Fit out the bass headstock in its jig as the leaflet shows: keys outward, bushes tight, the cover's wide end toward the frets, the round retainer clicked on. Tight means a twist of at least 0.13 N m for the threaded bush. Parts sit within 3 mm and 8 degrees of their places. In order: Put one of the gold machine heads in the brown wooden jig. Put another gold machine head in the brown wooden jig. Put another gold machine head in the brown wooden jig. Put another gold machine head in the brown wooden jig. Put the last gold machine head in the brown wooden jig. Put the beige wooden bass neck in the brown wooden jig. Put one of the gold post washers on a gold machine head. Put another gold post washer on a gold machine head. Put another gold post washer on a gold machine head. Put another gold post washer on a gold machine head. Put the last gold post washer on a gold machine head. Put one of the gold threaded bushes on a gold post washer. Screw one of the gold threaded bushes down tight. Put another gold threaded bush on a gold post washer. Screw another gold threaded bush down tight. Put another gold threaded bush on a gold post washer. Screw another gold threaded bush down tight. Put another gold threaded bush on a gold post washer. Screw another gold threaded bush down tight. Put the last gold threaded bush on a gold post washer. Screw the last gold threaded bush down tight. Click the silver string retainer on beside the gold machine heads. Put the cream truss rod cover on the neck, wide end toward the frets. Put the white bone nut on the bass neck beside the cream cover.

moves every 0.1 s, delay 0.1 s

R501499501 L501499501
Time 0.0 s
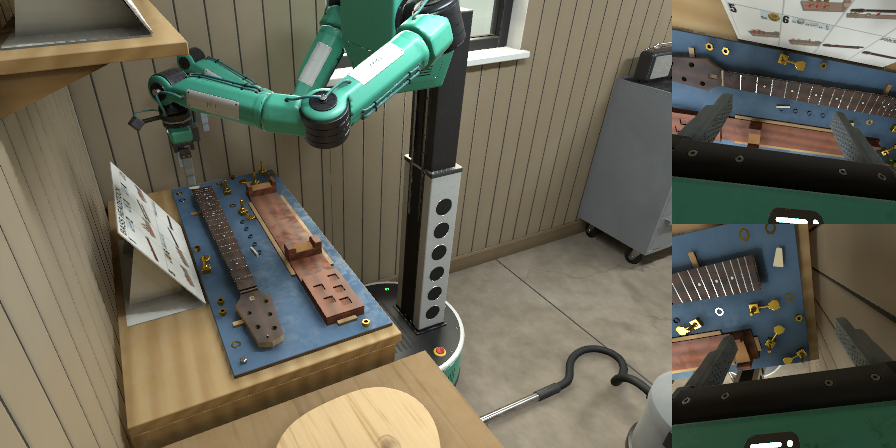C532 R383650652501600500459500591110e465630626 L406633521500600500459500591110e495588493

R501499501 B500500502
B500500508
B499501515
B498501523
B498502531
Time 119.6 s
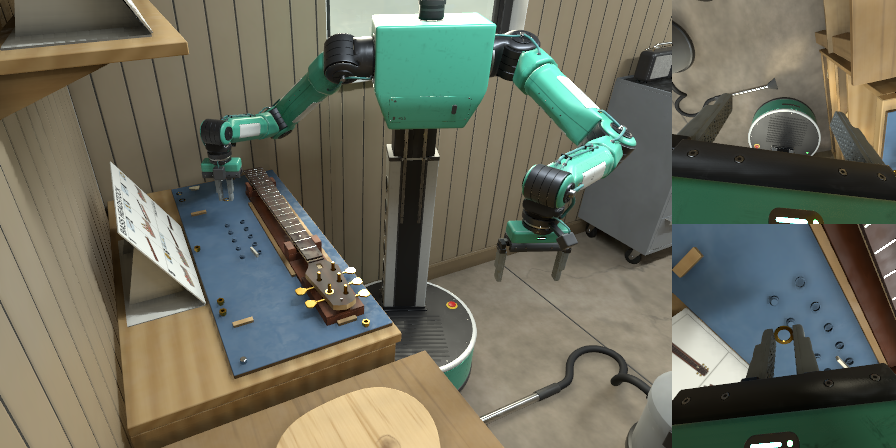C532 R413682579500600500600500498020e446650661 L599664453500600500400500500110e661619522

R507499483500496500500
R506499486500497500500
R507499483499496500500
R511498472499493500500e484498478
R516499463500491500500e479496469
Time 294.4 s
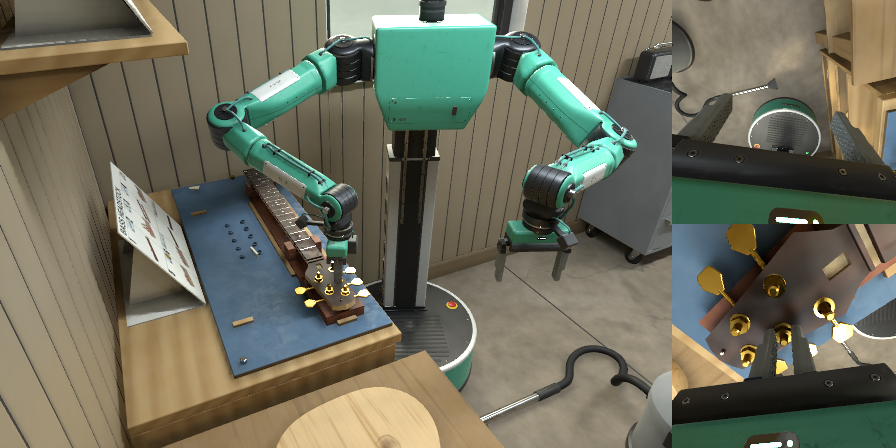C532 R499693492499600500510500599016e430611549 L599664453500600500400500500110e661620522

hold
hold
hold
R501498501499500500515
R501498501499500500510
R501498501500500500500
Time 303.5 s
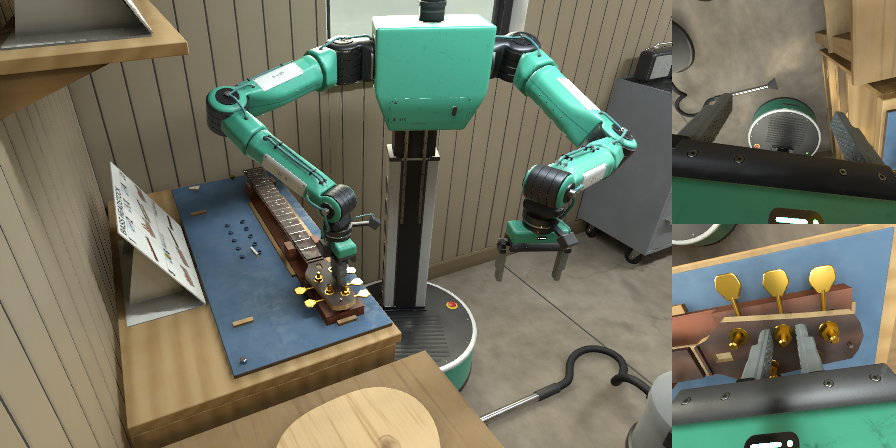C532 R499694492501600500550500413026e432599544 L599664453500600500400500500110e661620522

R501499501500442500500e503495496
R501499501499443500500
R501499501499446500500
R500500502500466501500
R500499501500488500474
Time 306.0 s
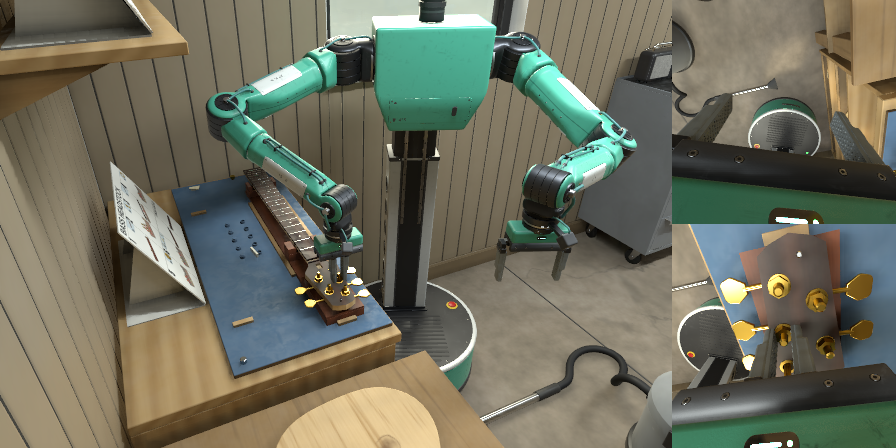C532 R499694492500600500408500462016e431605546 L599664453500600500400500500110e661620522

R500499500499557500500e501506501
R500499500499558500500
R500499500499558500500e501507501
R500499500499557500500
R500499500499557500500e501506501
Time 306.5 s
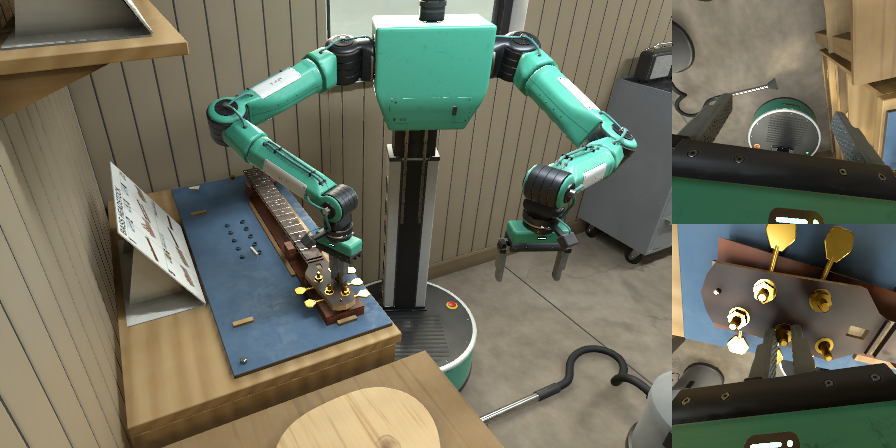C532 R499694492500600500432499573016e431608547 L599664453500600500400500500110e661620522

R500499500499558500500
R500499500500557500500
R500499501500554500500e501506501
R500499501499533500500
R500499501499511501500
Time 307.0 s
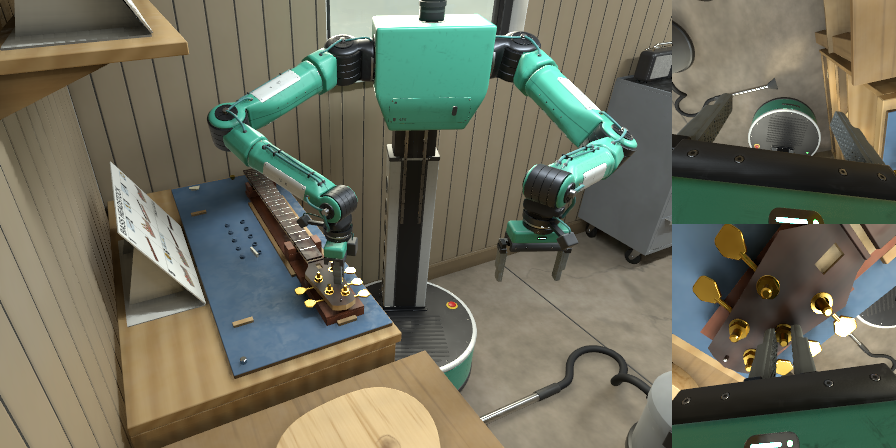C532 R499694492500600501522499598016e431612549 L599664453500600500400500500110e661620522

hold
R500499501500500500500
hold
hold
R500499501500500500515
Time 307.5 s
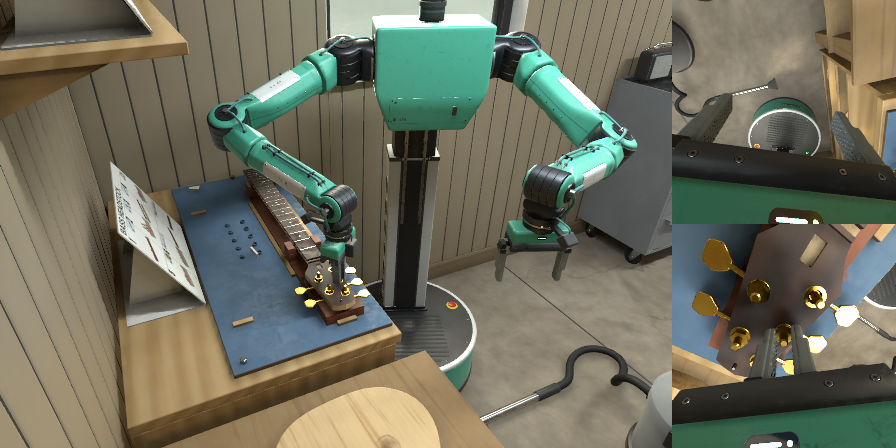C532 R499694492500600501540499592016e431612549 L599664453500600500400500500110e661620522

R500499501500500500510
hold
hold
R501499501500496501500
R501499501499476501500
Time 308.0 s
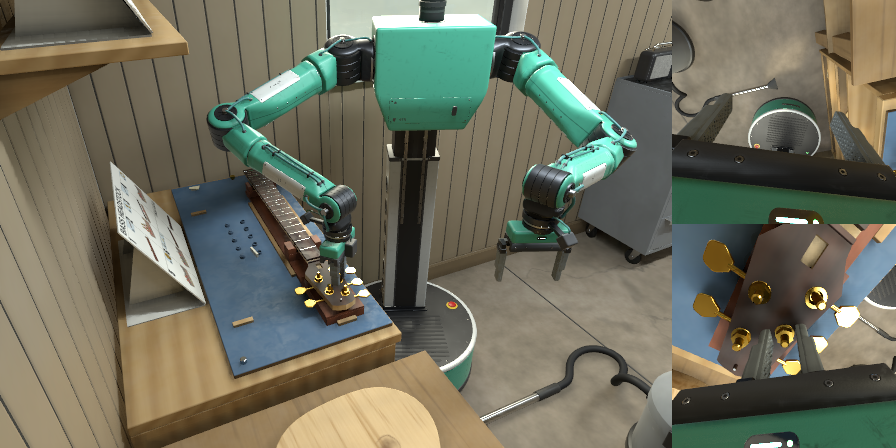C532 R499694492500600501540499592026e430612549 L599664453500600500400500500110e661620522

R501499501499454500500
R501499501500444500500e502493495
R501499501500443500500
R501498501500443500500
R500499501500443501500e502493495
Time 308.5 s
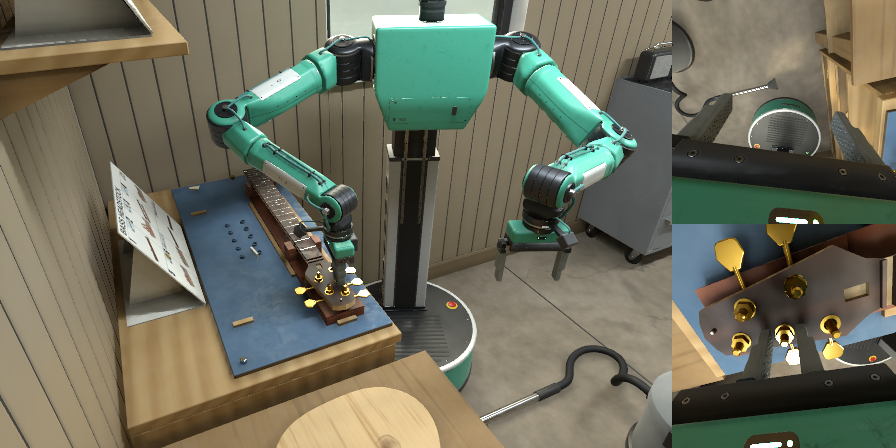C532 R499694491500600500462500593026e431609548 L599664453500600500400500500110e661620522

R500499501500443501500
R501498501500442500500
R501499501500442500500e502493495
R500499501500443501500
R501498501500443501500
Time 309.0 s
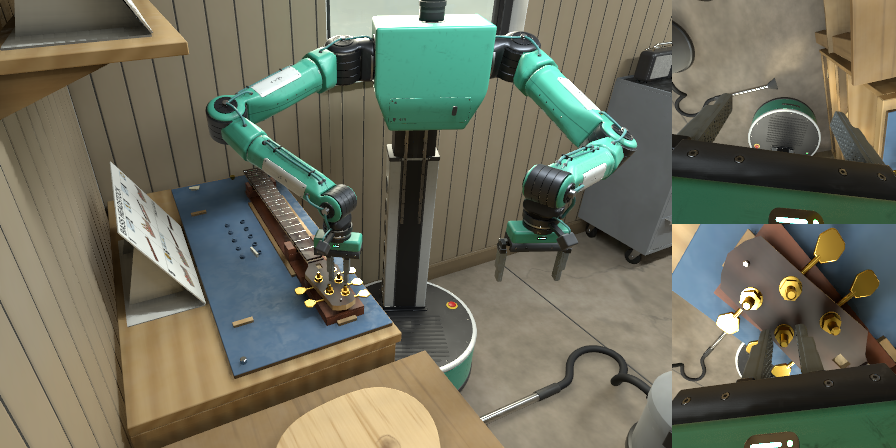C532 R499694492500600500402500520026e431605547 L599664453500600500400500500110e661620522

R501498501500443500500e503494495
R501499501500443500500
R500499501500442501500
R500499501500443501500e503493495
R500499501500442500500
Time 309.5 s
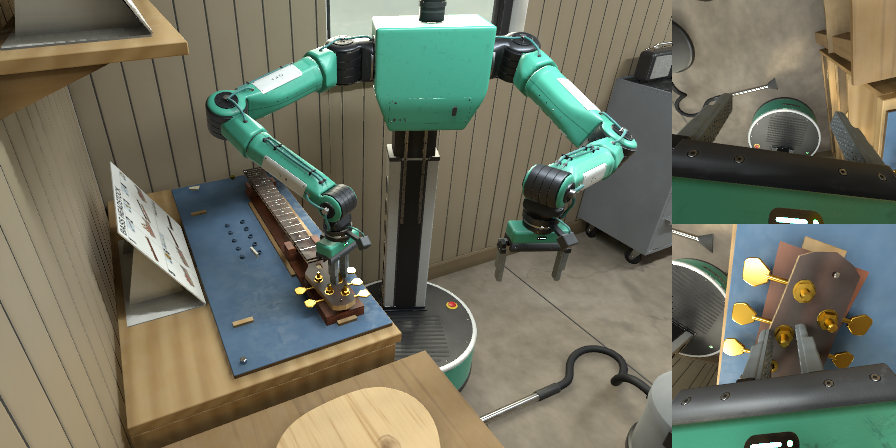C532 R499694492500600500445500416026e431602545 L599664453500600500400500500110e661620522

R501498501500442500500
R501499502500442500500
R501499501500442500500e503493495
R500499501500443500500
R501498501499442501500
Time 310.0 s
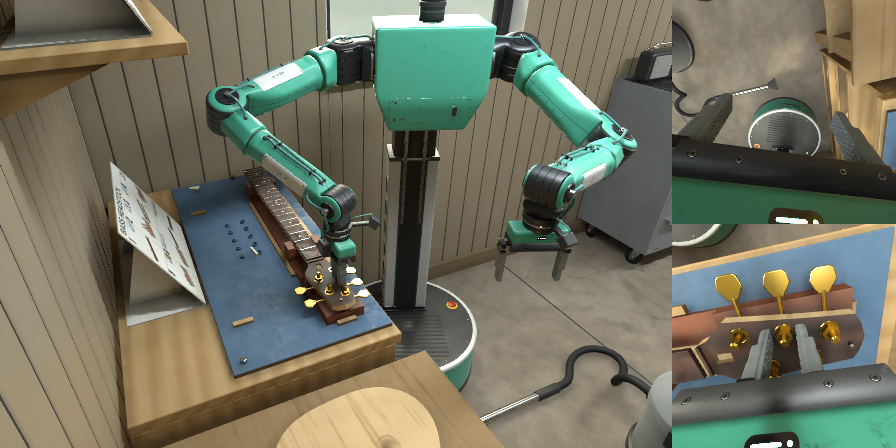C532 R499694492501600501549500413026e432599544 L599664453500600500400500500110e661620522

R501499501499442501500
R501499501500443500500e504495495
R500499501500447500500
R501498501500467500500
R501499502500488500474
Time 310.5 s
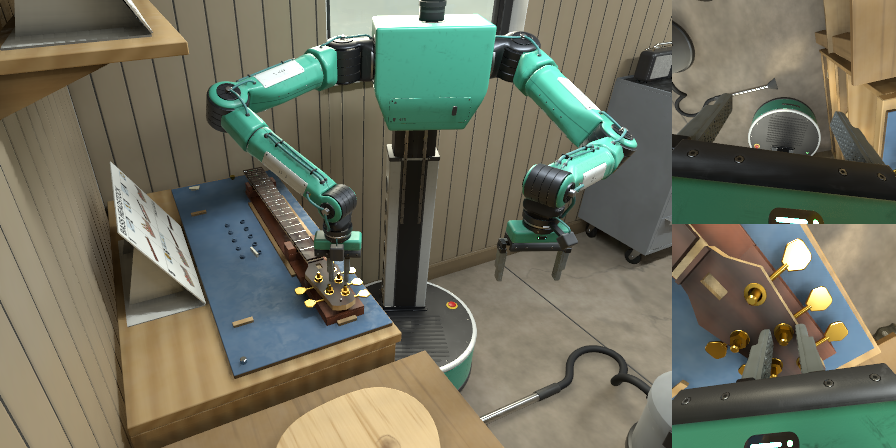C532 R499694491500600500600500501026e433596542 L599664453500600500400500500110e661620522

hold
R500499501
hold
R500499501500505500500
R500499501500524500500
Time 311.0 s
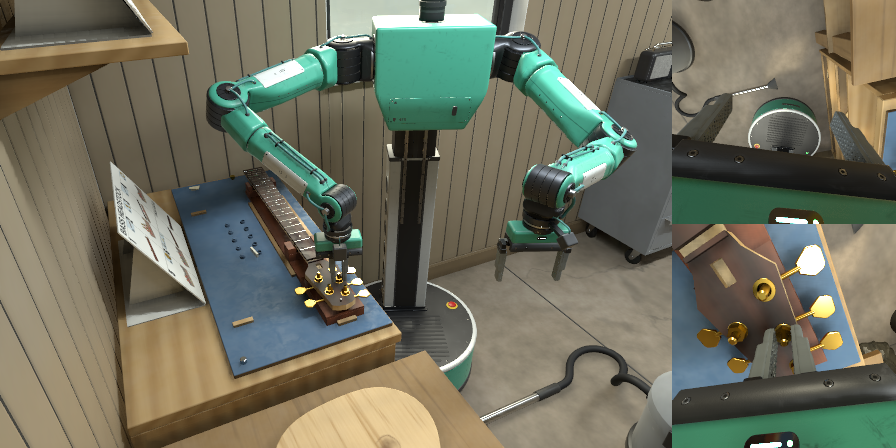C532 R499694492500600500599499512016e433596542 L599664453500600500400500500110e661620522

R501499501500545500500e502502498
R501499501500555500500
R501499501500556500500
R501499501500556500500
R501499501500556500500e502505499
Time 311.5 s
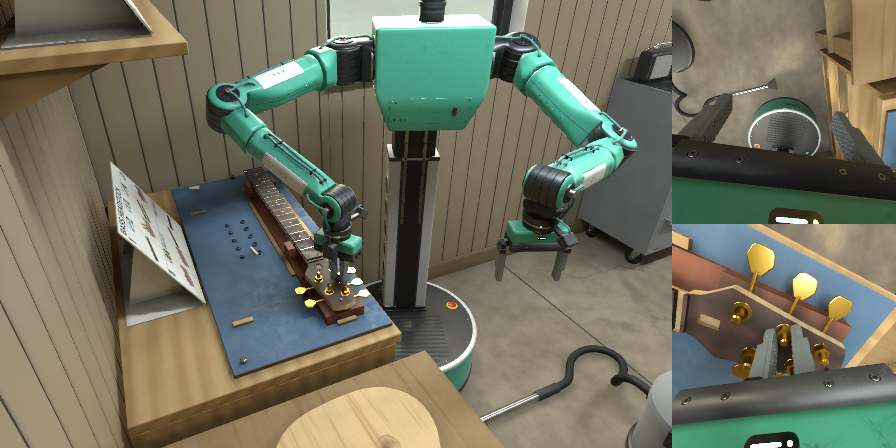C532 R499694492501600500578500438016e432598543 L599664453500600500400500500110e661620522

R501499501500557500500
R501499501500557500500
R501499500500556500500e501506500
R501499500500556499500
R501499500500557499500e501505500
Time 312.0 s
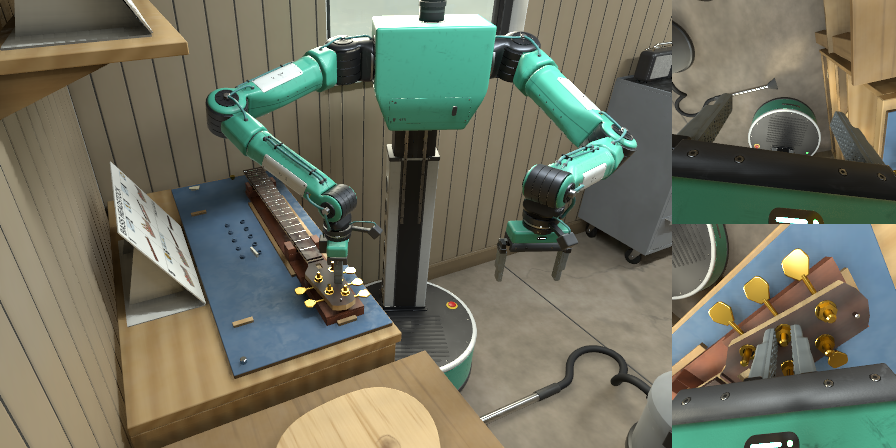C532 R499694492500600500484500401016e431601544 L599664453500600500400500500110e661620522

R501499500499557500500
R501499500499557500500
R500499500500557500500e501507501
R500499500500556500500
R501500500499556500500e501505500
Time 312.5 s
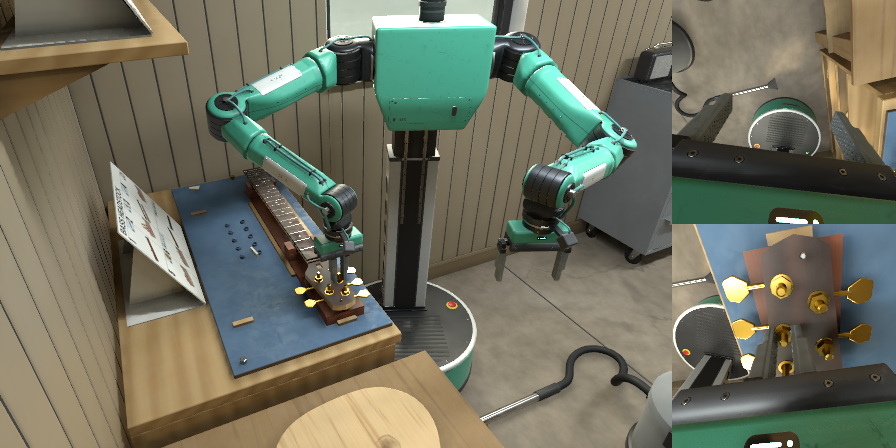C532 R499694492500600500405500467016e431604546 L599664453500600500400500500110e661620522

R501500500499556500500
R500500500499557499500
R500500501499558499500e500506502
R501500502500554500500
R501499501500533500500
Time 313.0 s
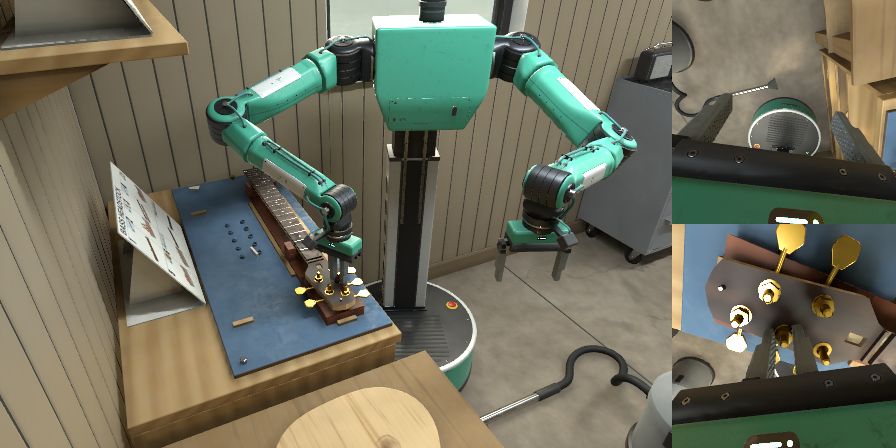C532 R499694491500600500426500567019e431607547 L599664453500600500400500500110e661620522

hold
R501499501500502500500
hold
R501499501500500500514
R501499501500500500508
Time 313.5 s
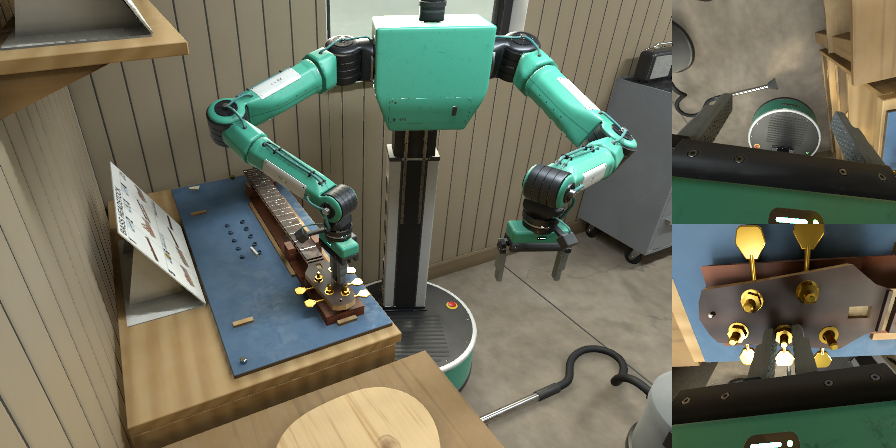C532 R499694492499600500448499586018e431608547 L599664453500600500400500500110e661620522

hold
hold
R501497501
R501486501
R500475501
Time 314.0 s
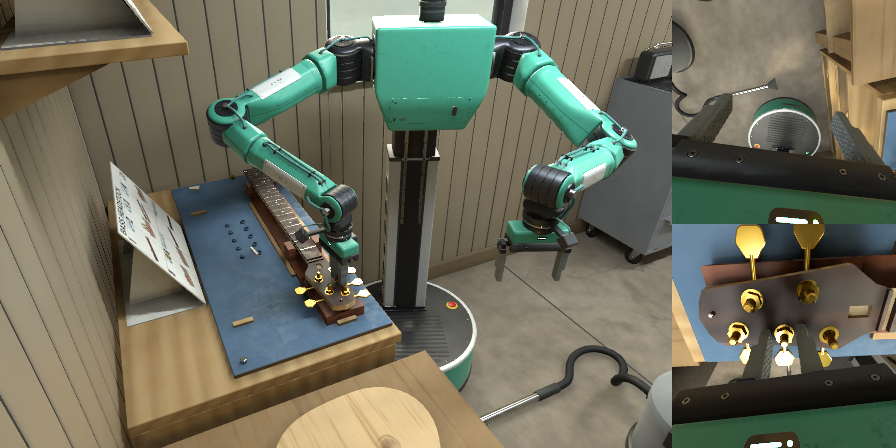C532 R499694492499600500448499586026e431608547 L599664453500600500400500500110e661620522

R500472501
R501476502
R501486501
R501496501500500500500
hold
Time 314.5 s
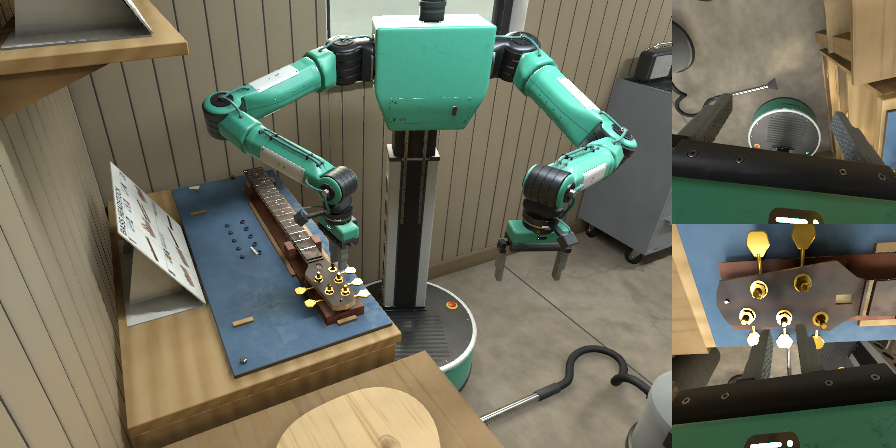C532 R499682492499600500448500586026e429604548 L599664453500600500400500500110e661620522

hold
R500499502
R498498503 B500500502
R495499504500501500500 B500500505
R493499505500502500500 B500500508
R490499507500503500500 B500500512
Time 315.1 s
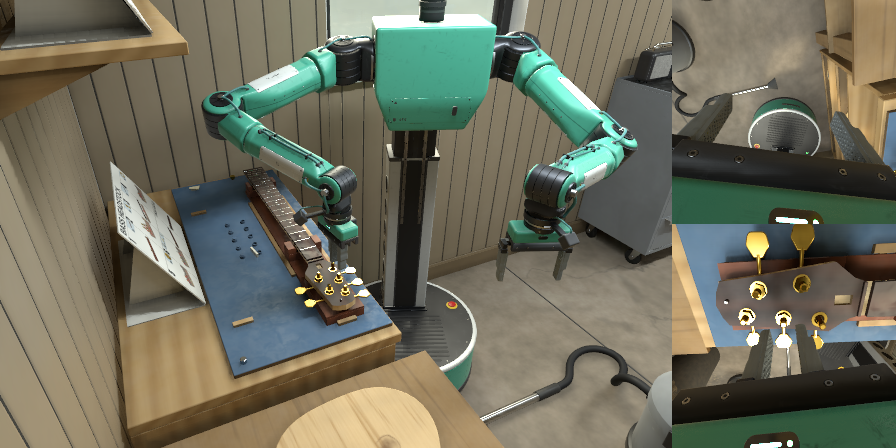C532 R499682492500600500448500586026e428604548 L600664453500600500400500499110e662620523

R487499508500503500500 B500500515
R485499510500503500500e491496511 B500500517
R483499511500504500500e490494512 B500500519
R482499512500504500500 B500500520
R481499512500504500500 B500500521
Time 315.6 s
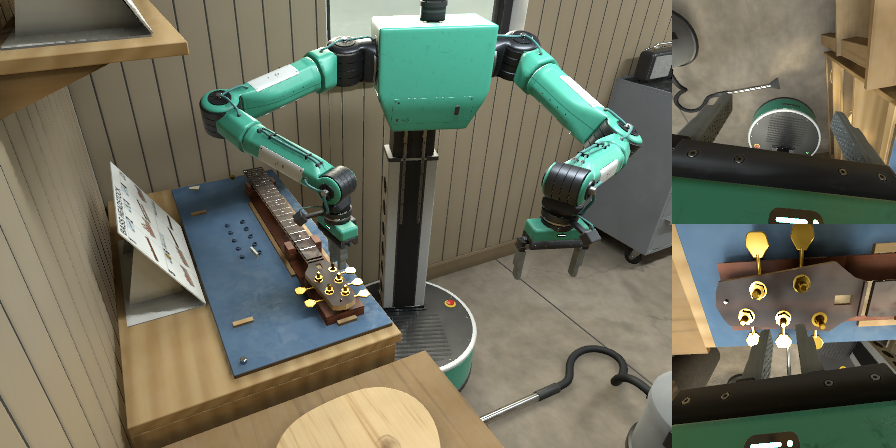C532 R499682492500600500448500586026e428602547 L610664456500600500400500493110e668620529

R481499512500504500500 B500500522
R481499512500504500500 B500500522
R482499512500504500500 B500500521
R483499510500504501500 B500500519
R485499509500504501500 B500500517
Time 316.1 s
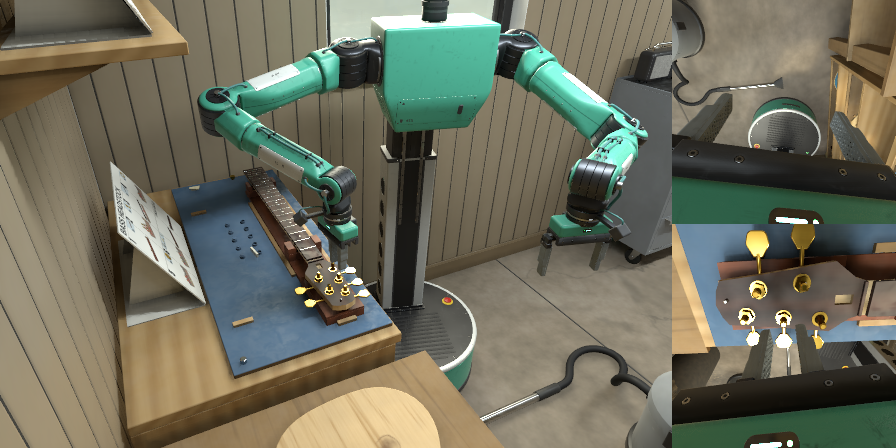C532 R499682492500600500448500585026e427600545 L624664460500600500401500485110e676620537

R488499508500503500500 B500500515
R490498507500502500500 B500500512
R493498505500502500500 B500500508
R496499503 B500500505
hold
